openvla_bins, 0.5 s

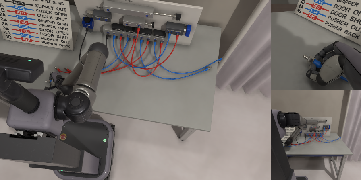R -470 -48 1587, -60 31 74, -11 -95 30, 2, tips 15 27 90, 16 47 91, 5 37 53, -9 34 49. Base. Camera 2281, -2 -30 -95

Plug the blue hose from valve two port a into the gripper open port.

161 96 99 130 136 191 0 127 123 132 126 133 132 128 128 128 128 129 127 128 128 128
